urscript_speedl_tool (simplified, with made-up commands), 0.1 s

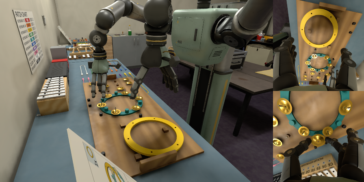R -165 324 708, 0 100 -3, -6 -3 -100, 38, tips 0 -29 145, 23 82 144, 0 26 147, -23 80 144. L 57 225 477, 0 100 0, -90 0 -43, 126, tips 0 76 145, 23 -74 147, 0 -74 147, -23 -74 147. Base. Camera 1239, 0 43 90, 100 0 0

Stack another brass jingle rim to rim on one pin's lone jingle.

right: speedl(in_tool([0.113, 0.142, -0.005, 0.00, -0.03, -0.16]), a=5)
right: rq_move(209)
right: set_thumb([0.000, 0.000, 0.000])
right: set_index([0.000, 0.000, 0.000])
right: set_middle([0.000, 0.000, 0.000])
right: set_ring([0.000, 0.000, 0.000])
left: speedl(in_tool([0.003, -0.001, 0.000, 0.00, 0.00, 0.00]), a=5)
left: rq_move(0)
left: set_thumb([0.000, 0.000, 0.000])
left: set_index([0.000, 0.000, 0.000])
left: set_middle([0.000, 0.000, 0.000])
left: set_ring([0.000, 0.000, 0.000])
set_base([0.000, 0.000, 0.00])
